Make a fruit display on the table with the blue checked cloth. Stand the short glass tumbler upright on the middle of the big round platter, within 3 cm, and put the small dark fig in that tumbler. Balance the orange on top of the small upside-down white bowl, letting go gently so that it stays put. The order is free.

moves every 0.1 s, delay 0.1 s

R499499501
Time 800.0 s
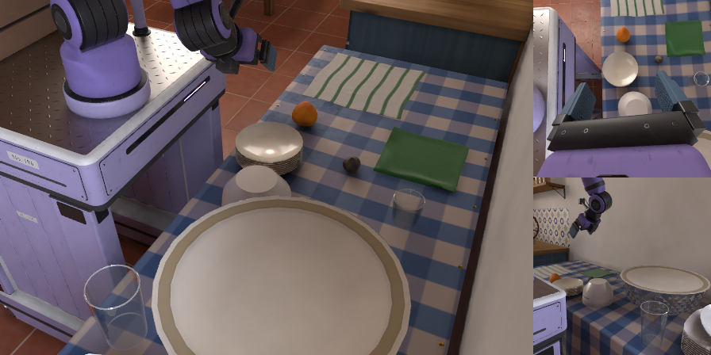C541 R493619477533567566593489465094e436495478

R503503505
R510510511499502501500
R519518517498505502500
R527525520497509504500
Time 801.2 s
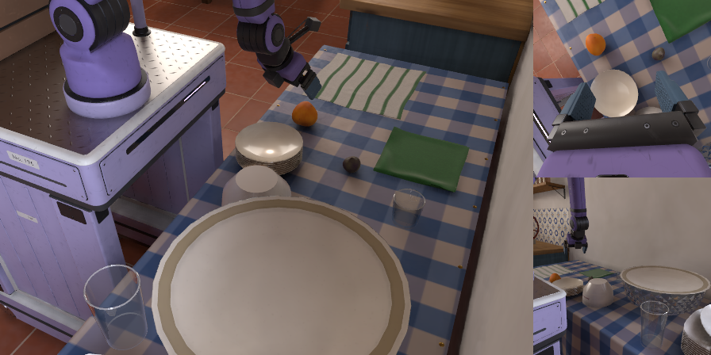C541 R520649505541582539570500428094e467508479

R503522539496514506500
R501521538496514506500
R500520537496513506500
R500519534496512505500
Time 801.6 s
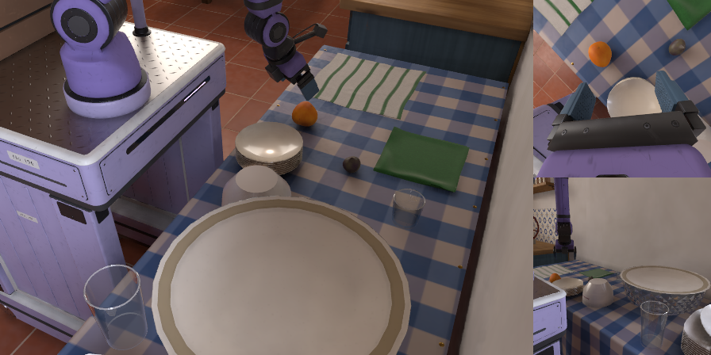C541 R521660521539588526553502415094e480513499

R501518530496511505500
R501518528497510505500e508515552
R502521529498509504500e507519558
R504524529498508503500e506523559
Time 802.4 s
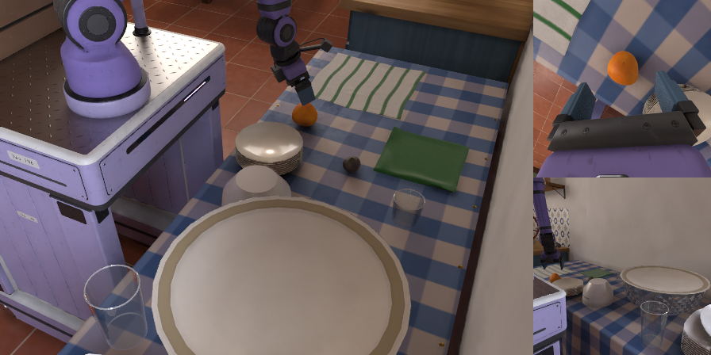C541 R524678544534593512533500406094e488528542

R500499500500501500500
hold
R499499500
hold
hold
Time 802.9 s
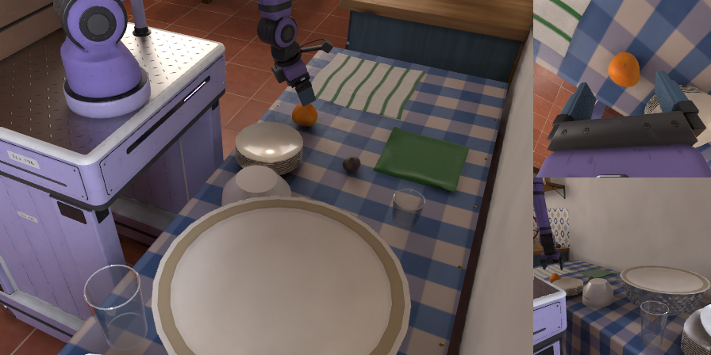C541 R524678544534593512532500405094e489529544

R499498500
R498498500
R498498500
hold
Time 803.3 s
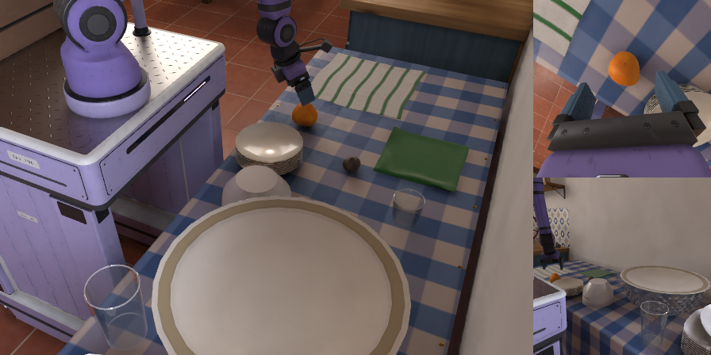C541 R524678544534593512532500405094e488529543

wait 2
R501508501e504509510
R504518501e509520519
R505526501e512529525
R506530501e512533528
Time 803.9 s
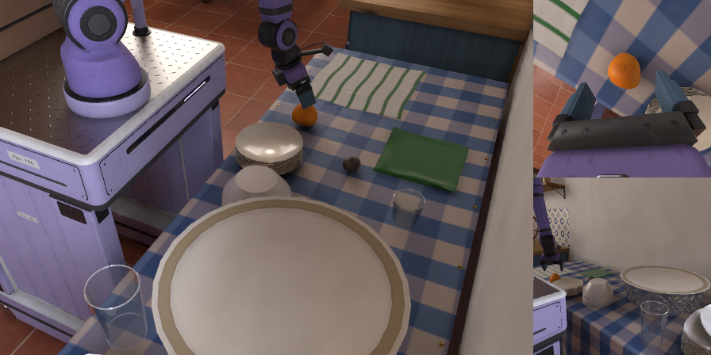C541 R525682544534593512532500405094e490533547

R506529502e510534527
R506525502e507530524
R504519502e504525521
R503514501e501519518
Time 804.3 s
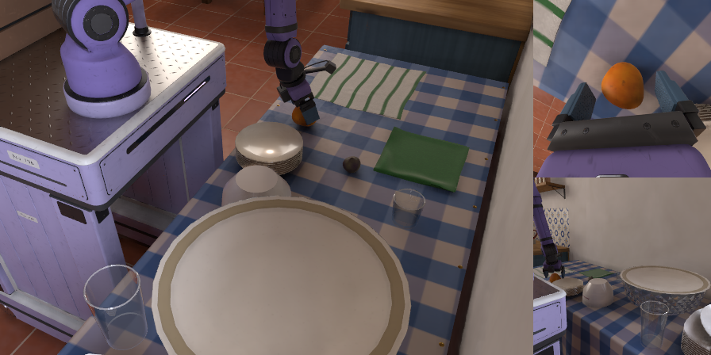C541 R528695545534593512532500405094e495547558

R501507500e499511511
hold
hold
R499499500500500500496
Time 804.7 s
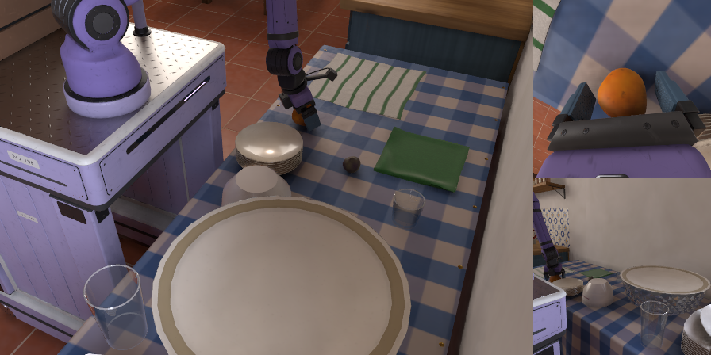C541 R529699545534593512532500405094e495552563

hold
R500499500500500500496
hold
R499498500500500499496
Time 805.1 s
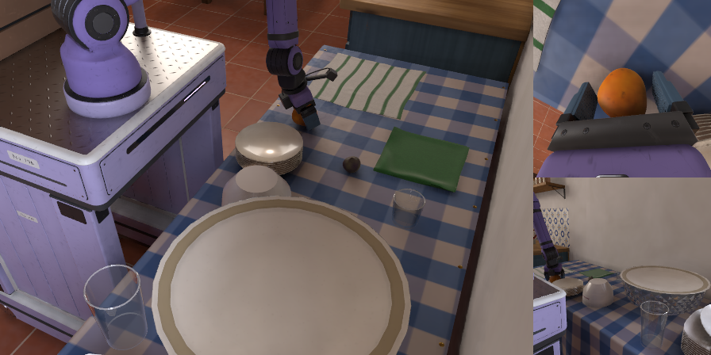C541 R529699545534593512532500405086e495552563

hold
R499499500500500500496
hold
R499499500500500500496
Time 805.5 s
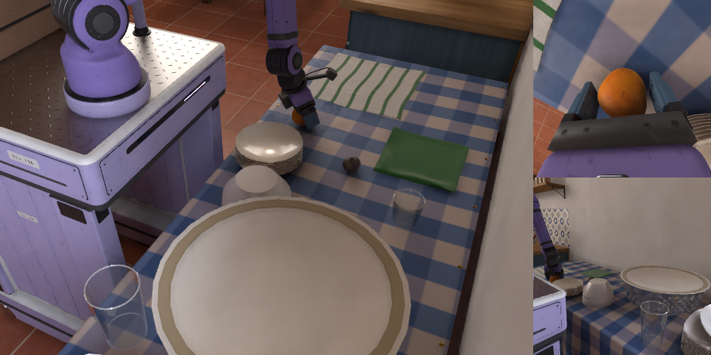C541 R529699545534593512532500405078e495552563

hold
R499499500500500500496
hold
R499499500500500500496
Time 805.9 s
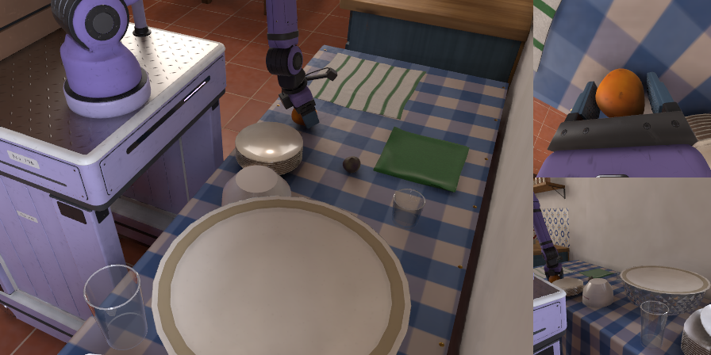C541 R529699545534593512532500405071e495552563

hold
R499497500500500500496
R498488499e493491502
R497477497500500500496e486481502
R495468490500499500505
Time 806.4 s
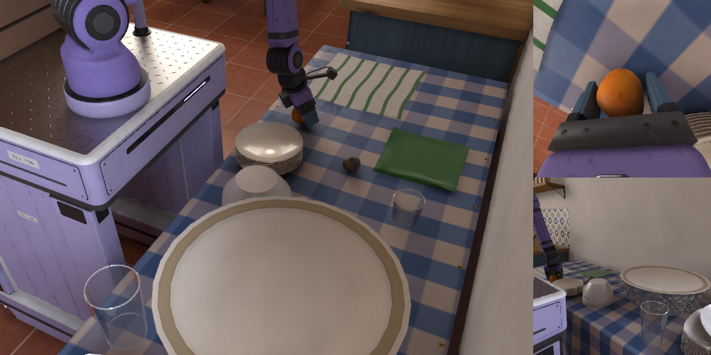C541 R529697545534593512532500405068e494551564

R494462481
R493463470500499500500
R491467464500498500500
R490472459500498500500
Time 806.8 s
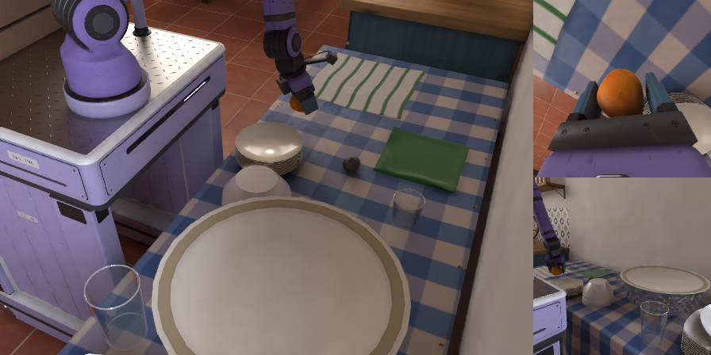C541 R527682537534593512533500406067e489537555

R490474456500498500500
R489476455500498500500
R488478454500498500500
R487481455500498500500e497482458
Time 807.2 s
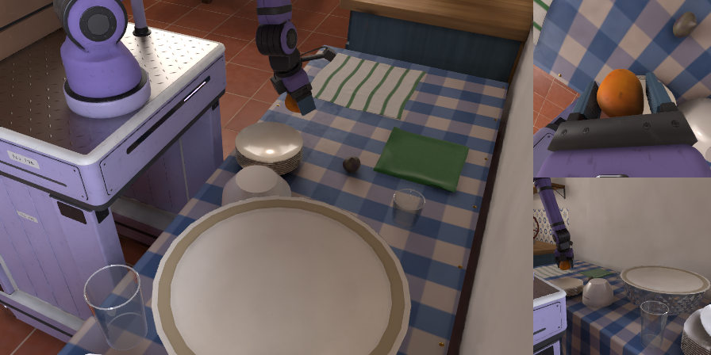C541 R523671518533593513536500407067e487525539

R486482454500498500500e495483456
R485483453500498500500e494485459
R484485454500497500500
R482487454
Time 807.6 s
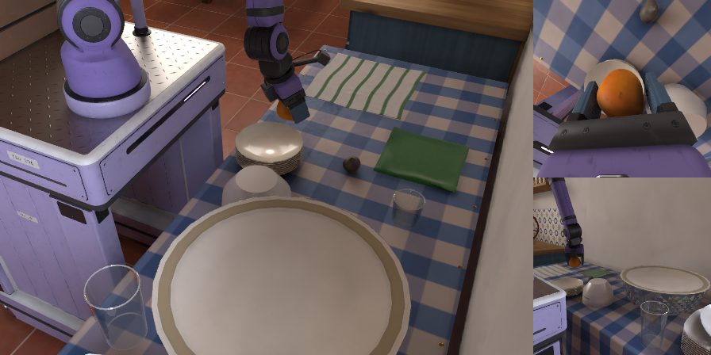C541 R517663498533593515539500408067e485518521

R481490454499498500500
R479493453499498500500
R478496454500498500500
R477502457500498500500
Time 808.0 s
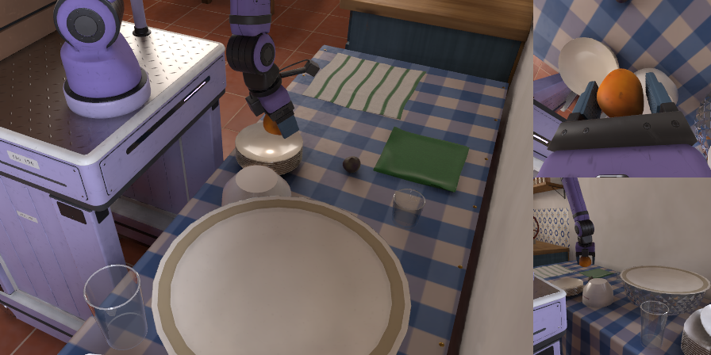C541 R509659477533593515543500410067e484515506

R476508460500498500500
R479515469
R484519479e523524481
R491519489
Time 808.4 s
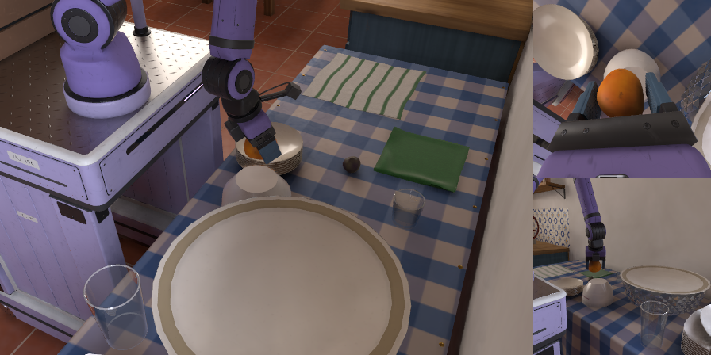C541 R500663460532593517545500411067e489521492

R495515495
R497508499
hold
hold
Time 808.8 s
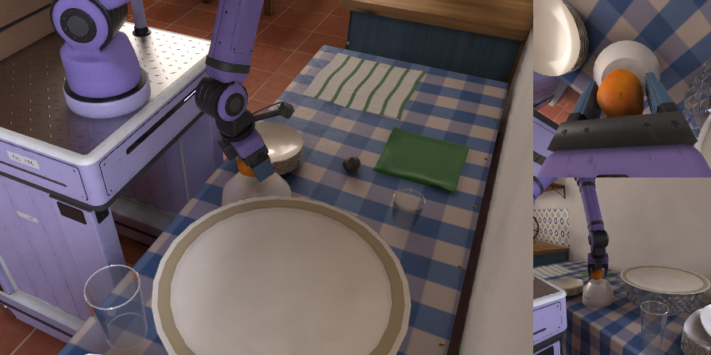C541 R497670457532593516545500411067e496528488

hold
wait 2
R500499502
hold
hold
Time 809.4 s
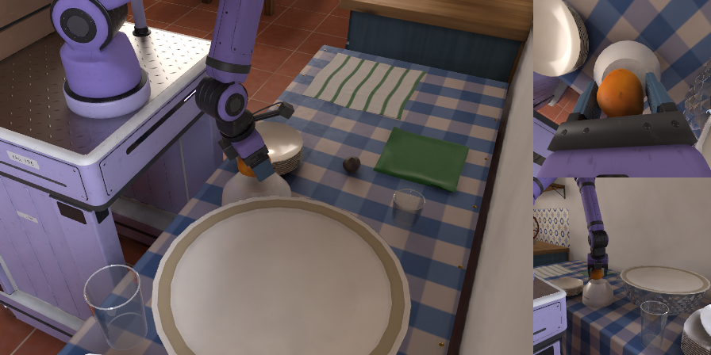C541 R497670457532593516545500411067e496528489

hold
R499500501
R499501501
R499502500
R499503500
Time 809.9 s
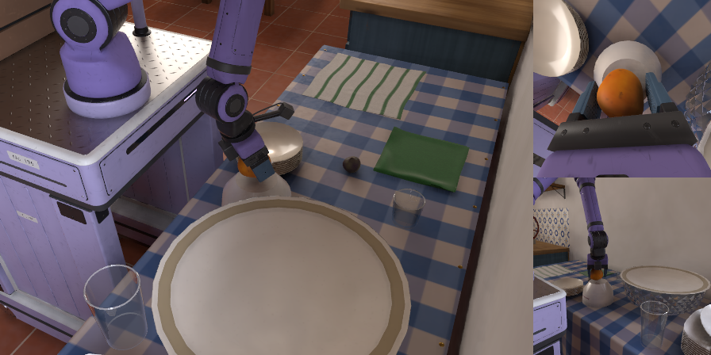C541 R497671457532593516545500411067e496529489

R500503501
R500502501
R499501500
R499502500
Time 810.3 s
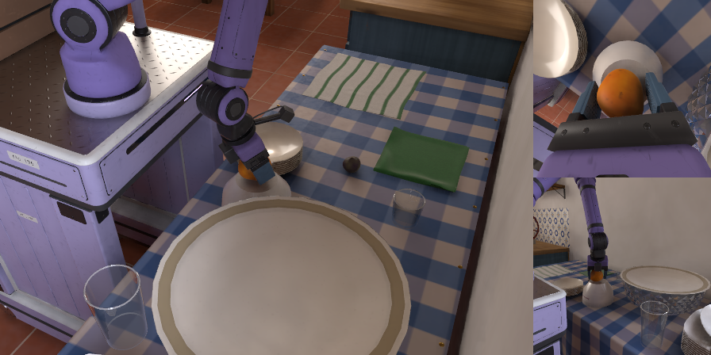C541 R497672457532593516545500411067e498531488

R499499501
hold
R499499500
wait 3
R499499500500500500527
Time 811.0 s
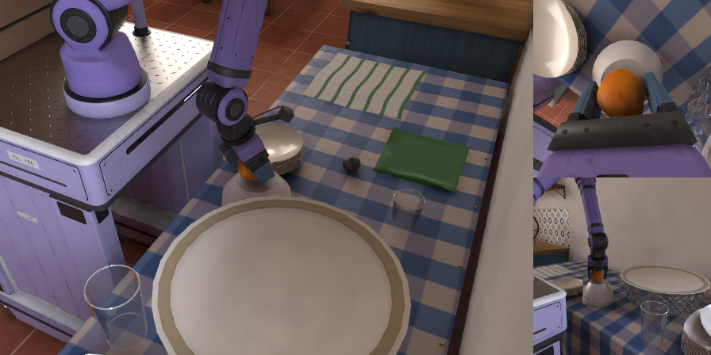C541 R497672457532593516545500411067e498531488

hold
hold
hold
R499494501
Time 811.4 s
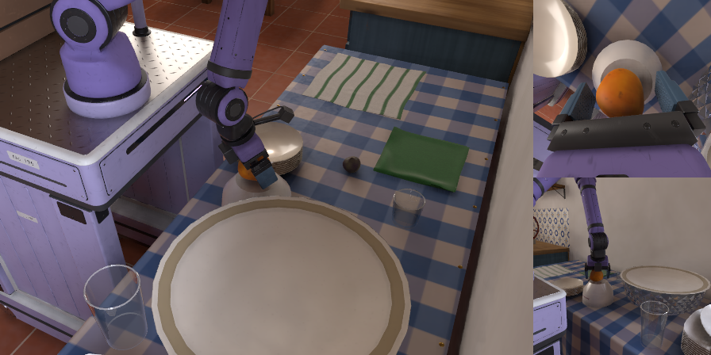C541 R497672457532593517545500411094e498531488

R497483500
R500475500
R507472504
R517474510500501500500
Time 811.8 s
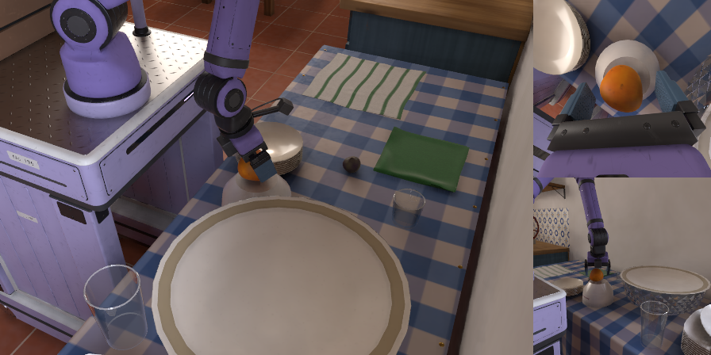C541 R497666457532593517545500411094e492524489

R527480519500505500500
R534489526500509499496
R538498530500511499500e501500529
R540506530500512499496
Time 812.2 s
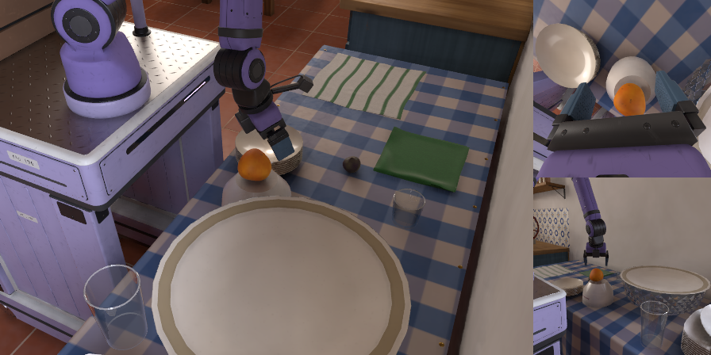C541 R508658464534593514539500408090e484516498

R540512531500513499500
R539516530500514499496
R538519529500514499500
R537521528500513499496
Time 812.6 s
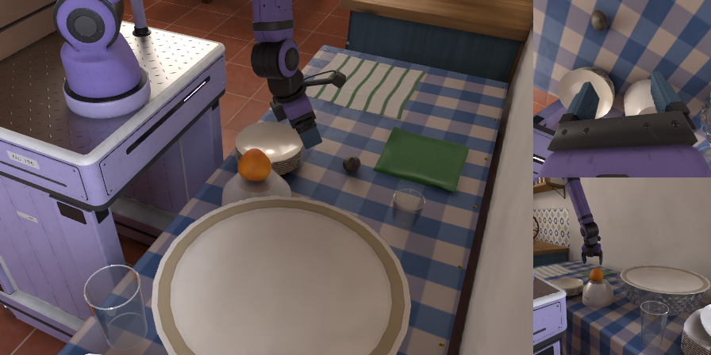C541 R526663478536593507520500402082e490521510

R536523527500513499500
R534524525500512499496
R530523522500509499500
R525521518500507499496
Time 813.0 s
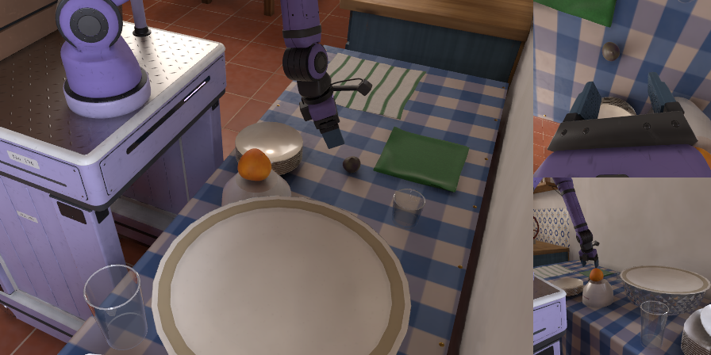C541 R542674489538593500500500400074e498531520

R519517514
R512511508
R505505504
hold
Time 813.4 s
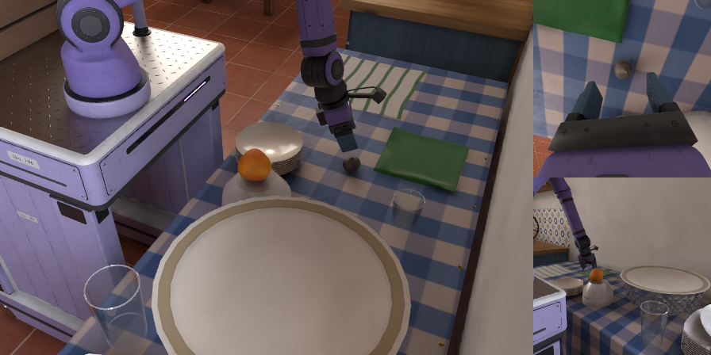C541 R551682495538592498494500400070e504539526

hold
hold
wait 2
R499499498
hold
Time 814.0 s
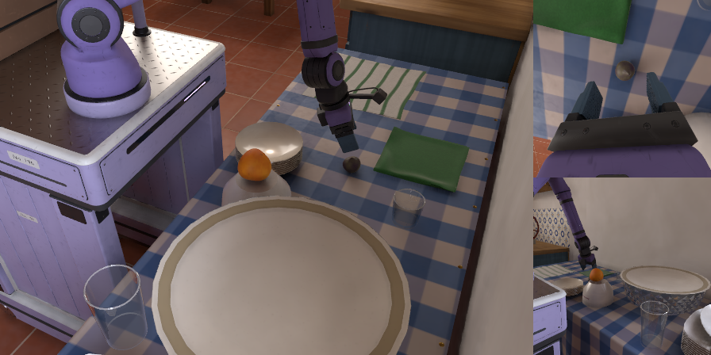C541 R551682496539592498494500400070e504540526

hold
hold
R503510500
R507522500
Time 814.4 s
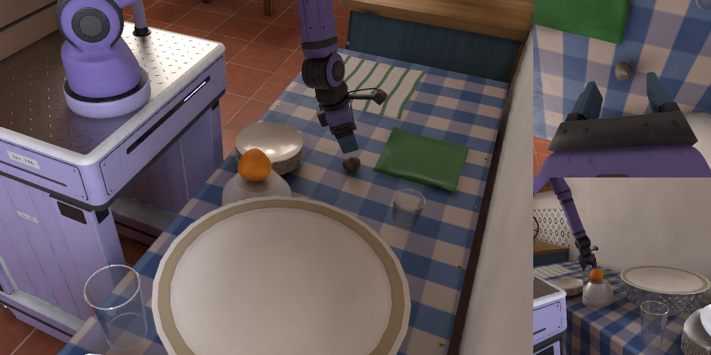C541 R551682495539592498494500400070e504540526

R510531499
R510532499
R507527500
R505519500
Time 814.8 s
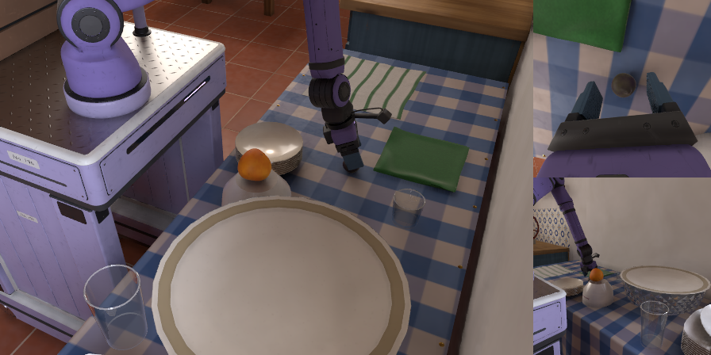C541 R556696495538592498494500400070e511552528

R502509500
R500502500
R499499500
R499499500499500500497
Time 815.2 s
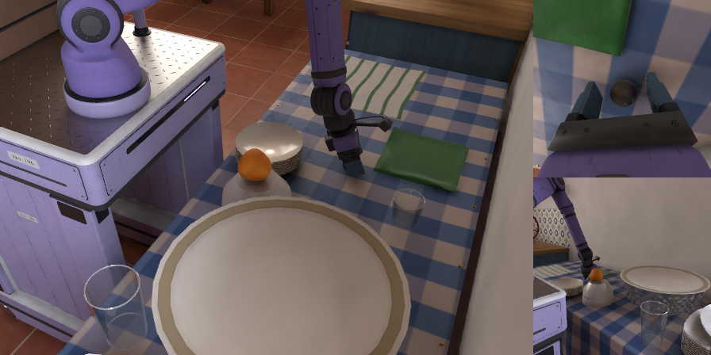C541 R557700495538592498494500400070e514558529

hold
R499499500500500500497
hold
R500499500500500499497
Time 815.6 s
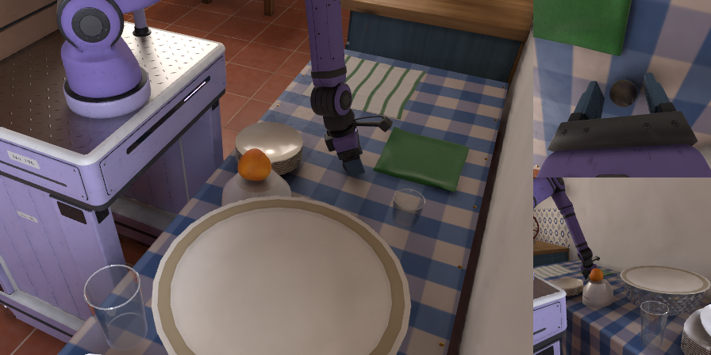C541 R557700495538592497494500400064e514558529

hold
R499499500500500500497
hold
R499498500500500500497
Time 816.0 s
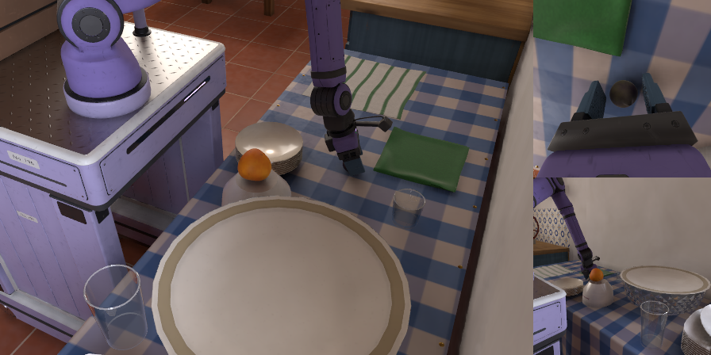C541 R557700495539592498494500400058e514558529

hold
R499499500500500500497
hold
R499499500500500500497
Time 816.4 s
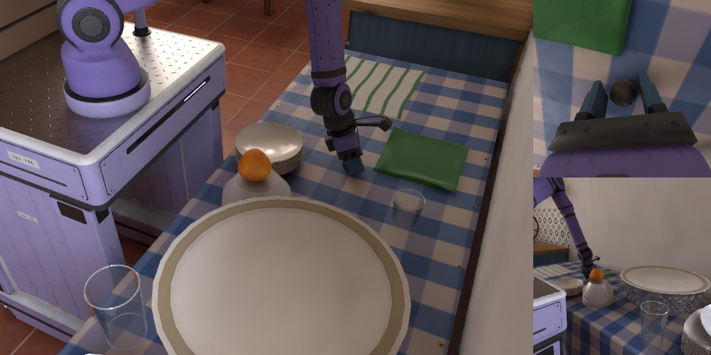C541 R557700495539592498494500400052e514558529

hold
R499499500500500500497
hold
R499499500500500500497
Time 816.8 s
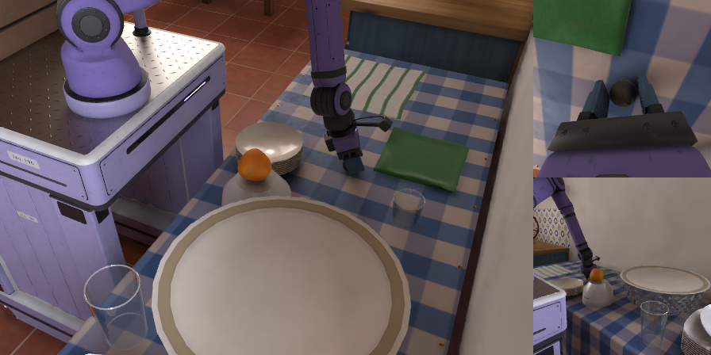C541 R557700495538592498494500400046e514558529

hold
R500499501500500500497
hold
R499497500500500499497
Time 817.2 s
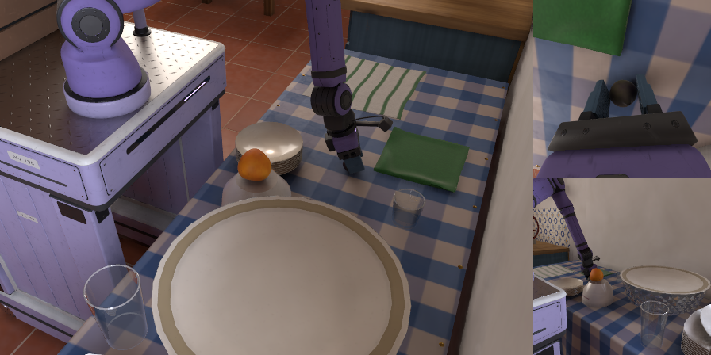C541 R557700495538592498494500400043e514558529

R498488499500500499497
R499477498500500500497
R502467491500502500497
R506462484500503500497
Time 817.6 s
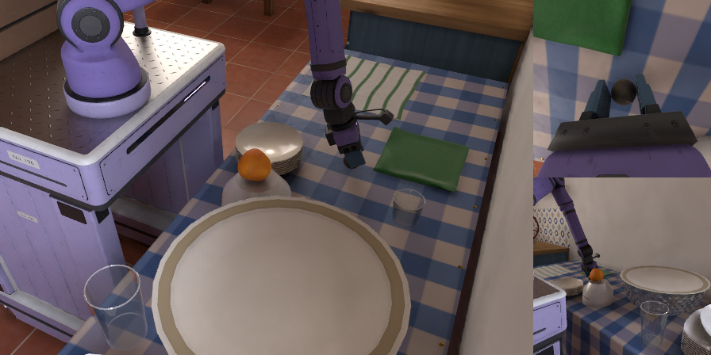C541 R557693494539592497494500400041e512553528

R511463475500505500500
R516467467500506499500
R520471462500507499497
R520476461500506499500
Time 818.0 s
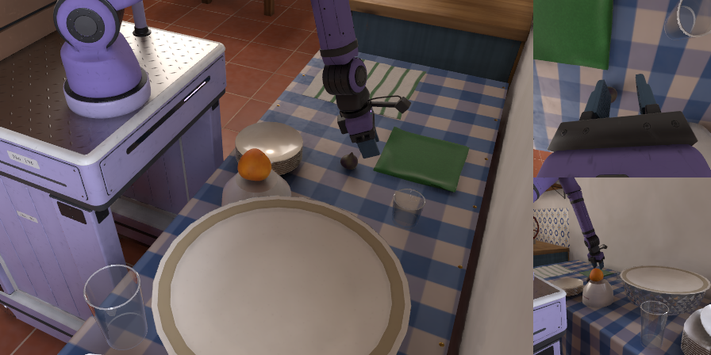C541 R563678482539592494486500401041e506539512

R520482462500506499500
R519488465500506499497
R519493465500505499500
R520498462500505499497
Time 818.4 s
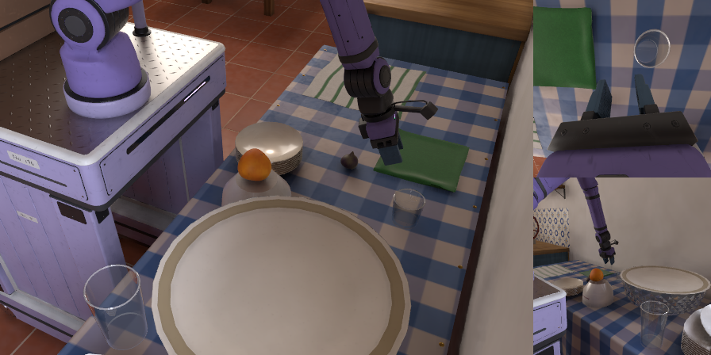C541 R572672466540591490477500403038e501535485

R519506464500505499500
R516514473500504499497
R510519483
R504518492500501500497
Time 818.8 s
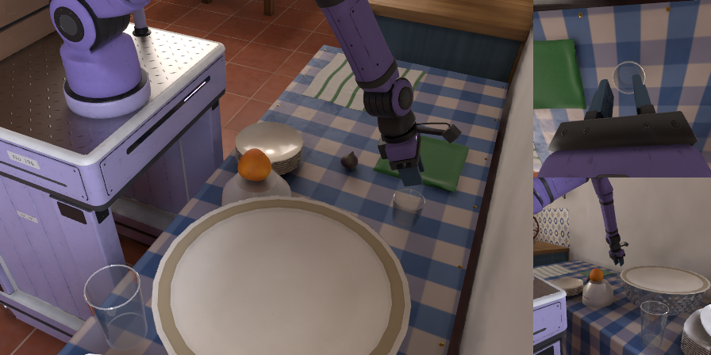C541 R580676452539591488470500404033e500543464

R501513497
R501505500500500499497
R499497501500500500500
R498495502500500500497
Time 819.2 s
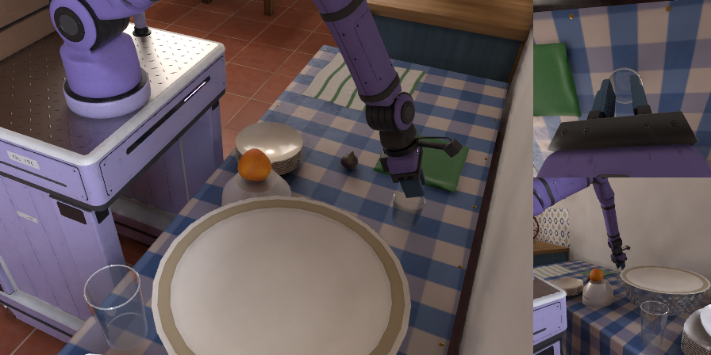C541 R581681450540591488470500405027e503549463

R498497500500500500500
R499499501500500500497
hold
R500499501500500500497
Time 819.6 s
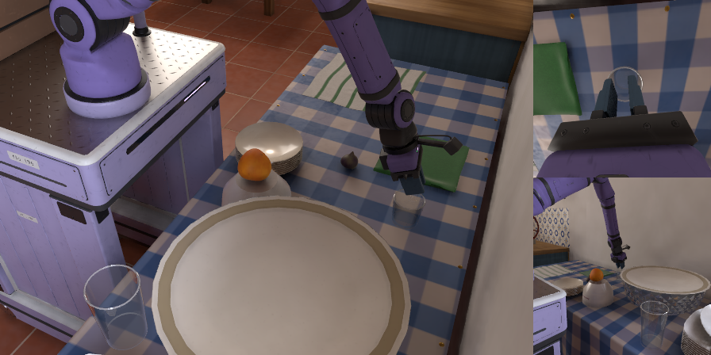C541 R580680450539591488470500405021e502548462

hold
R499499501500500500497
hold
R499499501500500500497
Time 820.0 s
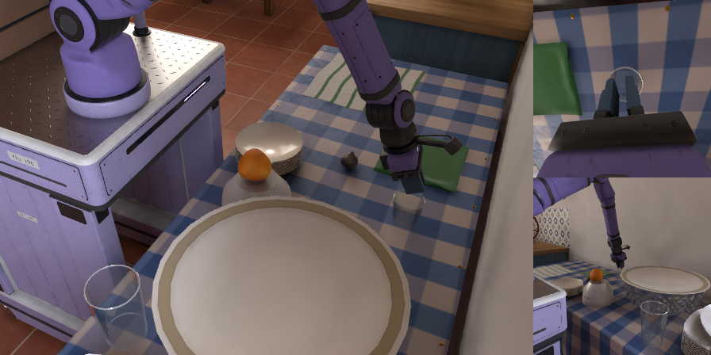C541 R581680451539591488470500405015e502548462

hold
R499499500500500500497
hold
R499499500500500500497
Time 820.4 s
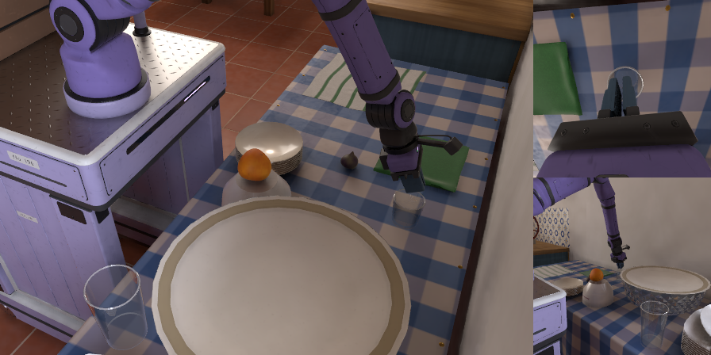C541 R580680450539591488470500405007e502548462

hold
R499498501500500500540
R495497509500499500540
R488495519500498500540
